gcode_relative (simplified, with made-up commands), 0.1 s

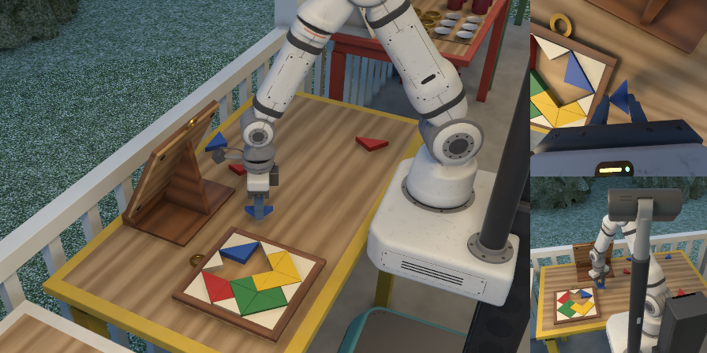R 427 187 78, 0 -1 -100, 42 -91 1, 33. Base. Camera -35 1140 960, 34 -73 -60, -91 -42 -1

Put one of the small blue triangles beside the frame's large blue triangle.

G91 G1 X1.3 Y19.1 Z0.2 A0.1 B0.1 C-3.9 S29.1
